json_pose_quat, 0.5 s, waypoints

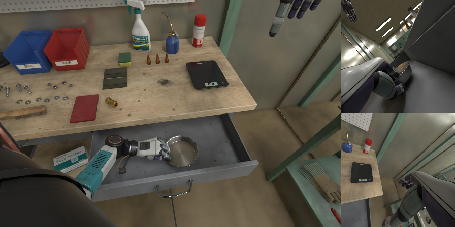R 553 80 1305, 0 0 -100, 100 0 0, 93, tips 15 -10 122, 21 103 119, 4 105 123, -13 105 119, -28 101 98. L 349 253 772, 39 -46 -80, -51 61 -60, 3, tips 17 -40 121, 22 -61 123, 4 -55 122, -13 -56 119, -27 -63 108. Camera 93 45 1457, 52 38 -77, 58 -81 0
{"right": {"position": [0.553, 0.080, 1.305], "rotation": [0.000, -0.707, -0.707, 0.000], "gripper": 0.093, "thumb": [0.015, -0.010, 0.122], "index": [0.021, 0.103, 0.119], "middle": [0.004, 0.105, 0.123], "ring": [-0.013, 0.105, 0.119], "little": [-0.028, 0.101, 0.098]}, "left": {"position": [0.349, 0.253, 0.772], "rotation": [0.108, -0.325, 0.891, -0.298], "gripper": 0.003, "thumb": [0.017, -0.040, 0.121], "index": [0.022, -0.061, 0.123], "middle": [0.004, -0.055, 0.122], "ring": [-0.013, -0.056, 0.119], "little": [-0.027, -0.063, 0.108]}}

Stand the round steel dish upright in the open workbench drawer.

{"right": {"position": [0.553, 0.080, 1.304]}, "left": {"position": [0.348, 0.253, 0.772], "rotation": [0.111, -0.323, 0.891, -0.299], "gripper": 0.033, "thumb": [0.015, -0.025, 0.122], "index": [0.021, -0.075, 0.122], "middle": [0.004, -0.070, 0.123], "ring": [-0.013, -0.071, 0.120], "little": [-0.028, -0.075, 0.108]}}
